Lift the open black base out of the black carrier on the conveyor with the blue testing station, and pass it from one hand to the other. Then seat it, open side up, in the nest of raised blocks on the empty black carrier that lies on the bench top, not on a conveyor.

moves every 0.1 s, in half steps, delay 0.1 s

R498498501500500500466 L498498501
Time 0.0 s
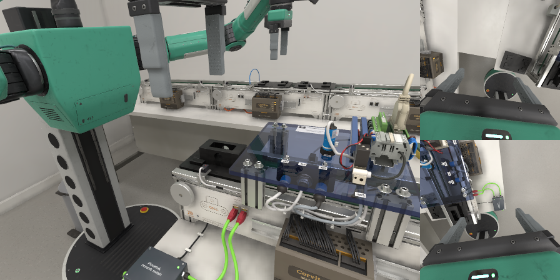C525 R497514324501600501452501412110e413499309 L556524450499600499451499413110e526509529

R498504508498500497500e497498499
R495512519496500493500e488490496
R493524535493500488500e475488490
R493534549491500482500e471490487
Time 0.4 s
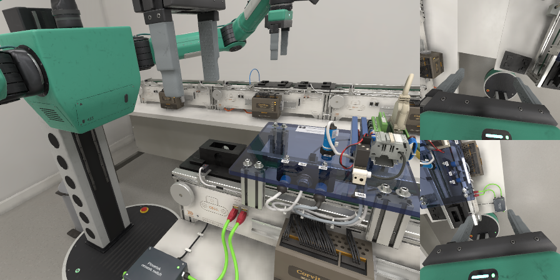C525 R497518328505600497452500413076e409498308 L556524450499600499451499413110e526509529

R493542561489500479500e477504489
R492550571488500477500e481520488
R492554575487500475500
R492552575487500475500
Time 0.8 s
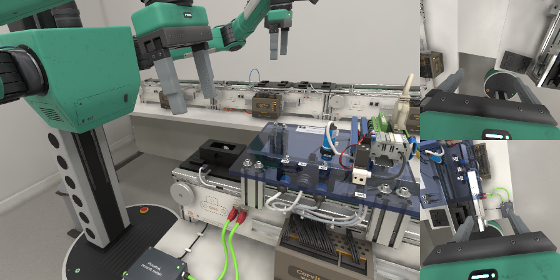C525 R496528343522597487451500413076e405500306 L556524450499600499451499413110e526508529

R492552575487500475500
R492550575487500475500
R491550574486500473500
R491550574486500473500
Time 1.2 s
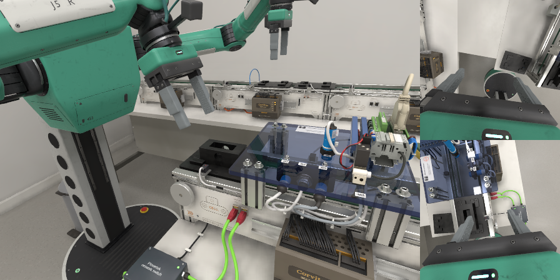C525 R494540359540589477451500413076e407505306 L556524450499600499451499413110e526508529

R492546571488500477500e538516516
R492542564489500479500e539514518
R494532551491500482500
R494522536493500488500
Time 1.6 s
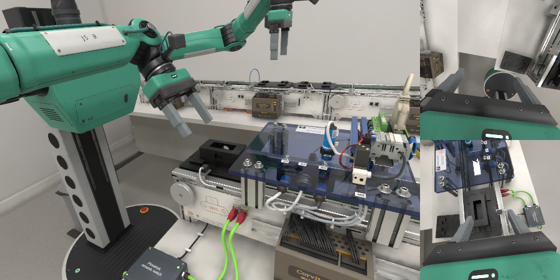C525 R493549372554579470450500413076e415508310 L556524450499600499451499413110e526509529

R495512522496500493500
hold
hold
hold
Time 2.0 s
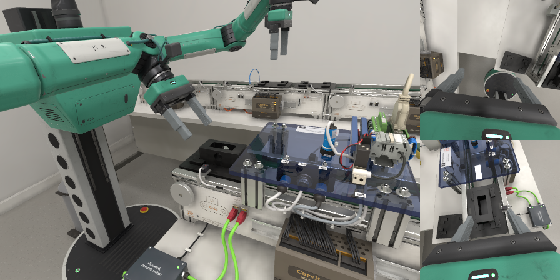C525 R493551375556577468450500413076e418509311 L556524450499600499451499413110e526509529

hold
hold
R497498499
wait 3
R501508506
R508522514
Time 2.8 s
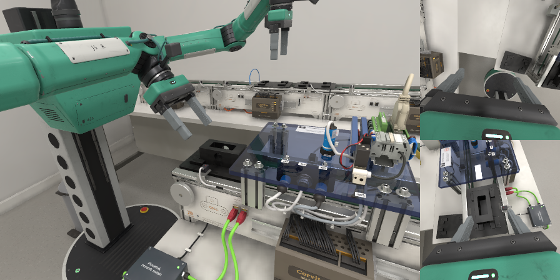C525 R493552376556577468450500413076e419510311 L556524450499600499451499413110e526509529

R518540515
R525550510500498500500
R528548499
R524540490500500500488e507516503
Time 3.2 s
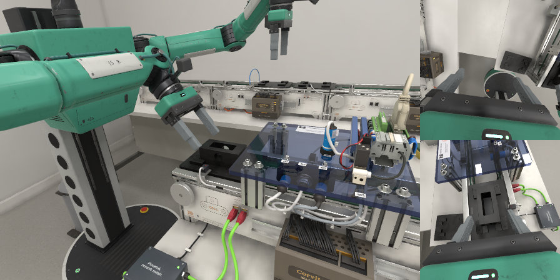C525 R499561377556577468451500413076e423516313 L556524450499600499451499413110e526509529

R519528488e503510501
R512518493 L496498500
R505510497
hold
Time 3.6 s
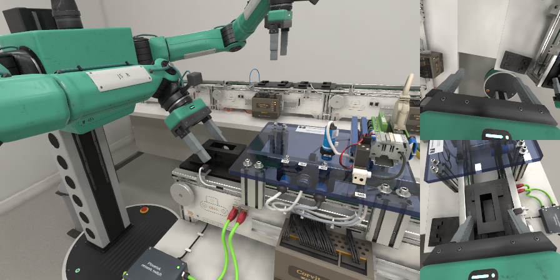C525 R502566376556577468451500413076e423517314 L556524450499600499451499413110e526509529

hold
R497498499500500500460
R497498499500500500460
R499498498500500500490
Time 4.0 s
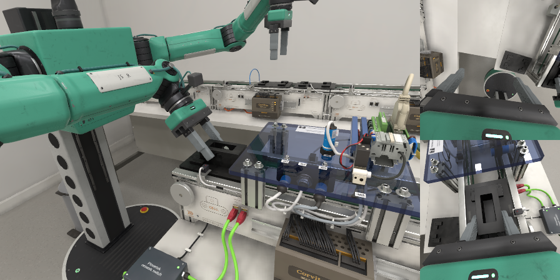C525 R502566376556577468451500413050e423517314 L556524450499600499451499413110e526509529

R499498498500500500490
R497498499500500500490
hold
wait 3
R497486499 L490500492500496500466e501492494
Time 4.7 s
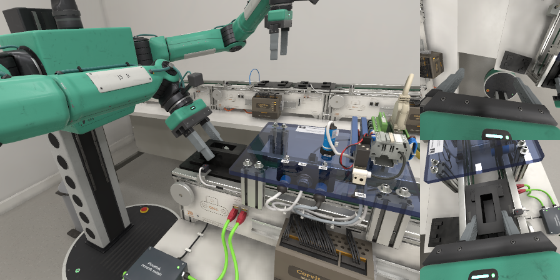C525 R502566376556577469451500413050e423517314 L556524450499600499451499413110e526509529

R497474499 L481504481500492500500e503486489
R498456501 L471506468501486502500e500474488
R497446502499498498500 L463510459499482503500e499466484
R500440512500490496500 L455512450499478503500e500462477
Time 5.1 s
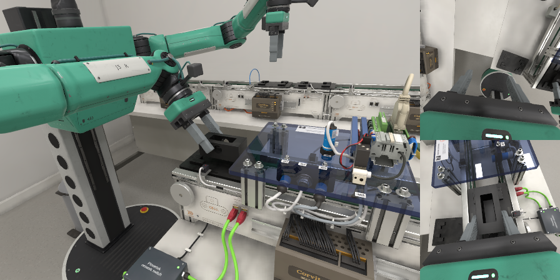C525 R502558376556577469452500412050e423513314 L551526444498600499460499408076e526504527

R503442524500480496500 L448514443500474504500e500458469
R506460532499472494500 L445516438500472504500e502466461
R506480536500468493500 L445516438500472504500e505484455
R504496537500466493500 L445518438500472504500e506498449
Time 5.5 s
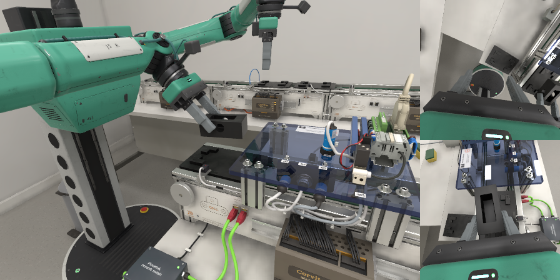C525 R504550382564574480469501405050e421509313 L540529431495600500479499402076e526497520

R505502539499466494500 L445518438500472504500e506498445
R505504539499468494500 L445516438500474504500
R504504540500468493500 L446516439500474504500
R503504538500466493500 L448518438499474503500
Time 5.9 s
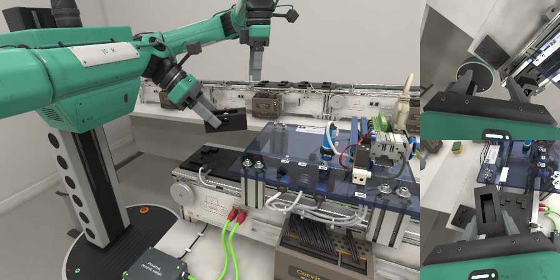C525 R505551391570571496494501400050e420512312 L528534417491600499500499400076e527496509

R503502538500466493500 L449516440499474503500
R502502537499470494500 L454512448500476504500
R501504532500474496500 L462510458499480503500
R501502525500482496500 L471508468499486503500e497498469
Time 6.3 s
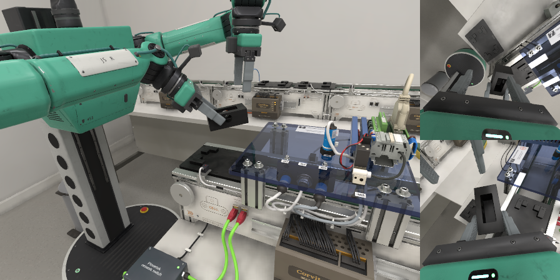C525 R506552398572568512517500401050e419514311 L518537406489599498518500402076e527497499

R501500516501488497500 L479506478499490503500
L489502490
L494498499
hold
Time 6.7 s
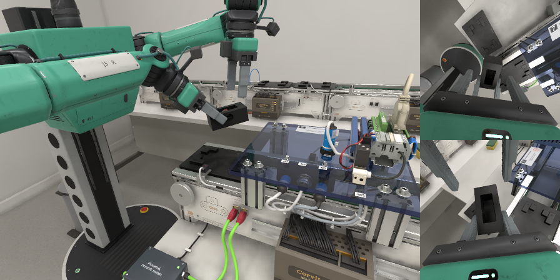C525 R507553400572568517522500402050e419515311 L516538402488599498522501403076e527497496

hold
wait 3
R498498504 L497498502
hold
hold
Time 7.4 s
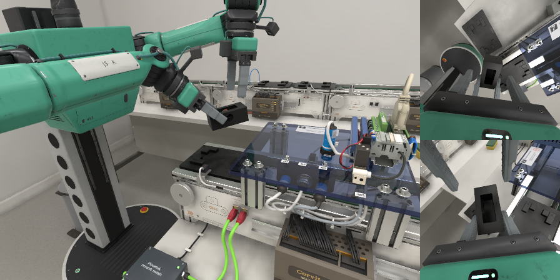C525 R506553400572568516522500402050e419515311 L516538403488599498522500403076e527497496

hold
R498496501 L497508502
L494522501
L492536498
L489546497499500503500
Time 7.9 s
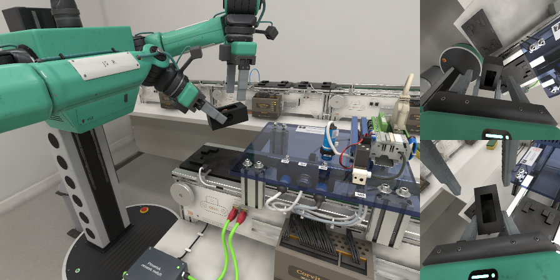C525 R506553400572568516522500402050e419515311 L515542402488599498522500403076e527499496

L489544497
L492536498500500500488
L492528498500502500500
L493522500
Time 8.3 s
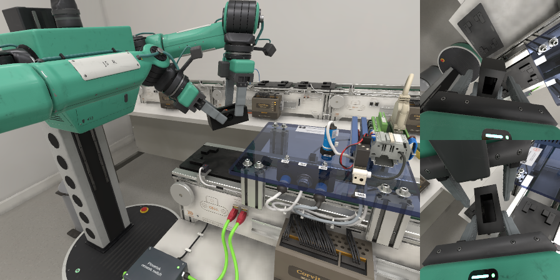C525 R507553400572568516522500402050e420515311 L513551402487599498522501402064e528504495

hold
L498502501
hold
L498498501500500500460
L498498501500500500460
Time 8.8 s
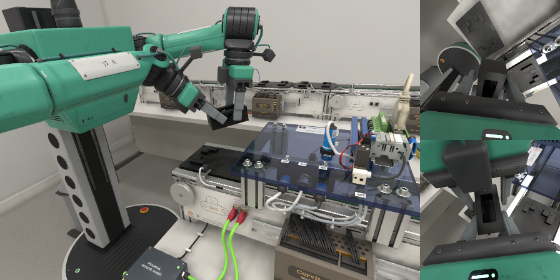C525 R506553400572568516522500402050e419515311 L513553402487599498522501402064e528505495

L498498501500500500460
R497498499499500498500 L497498502500500500490
L497498502500500500490
L498498504500500500490
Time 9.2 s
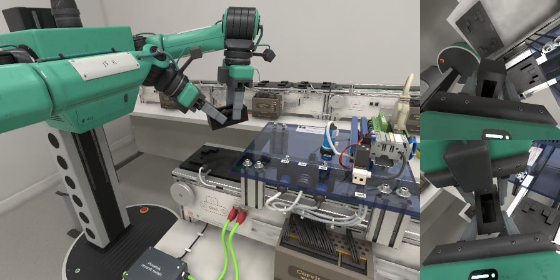C525 R506553400572567517522500402050e419515311 L513553401487599497522500402050e528505495

hold
hold
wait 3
R500498500500500500526
hold
